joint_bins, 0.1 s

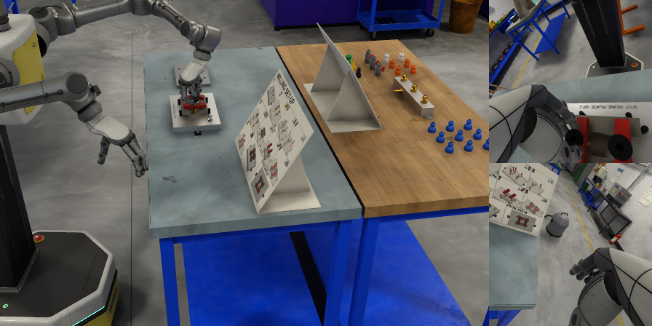R joints 20 106 -11 116 -101 67 -126, 502 -449 212, 0 0 -100, 94 -34 0, 104, tips 9 -10 133, 25 112 135, 6 113 135, -11 113 131. L joints 85 54 -79 92 122 -78 -82, 626 182 94, 14 13 -98, 66 72 19, 21, tips 15 -31 134, 26 -68 135, 6 -69 135, -11 -46 60. Torso joints 695. Base. Camera 843 -1718 1035, -1 84 -54, 100 2 0

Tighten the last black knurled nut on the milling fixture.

128 128 128 128 128 128 128 255 128 128 128 128 128 128 128 128 128 128 128 128 130 122 127 125 124 111 93 15 128 128 128 128 128 128 128 128 128 128 128 128 128 128 128 128
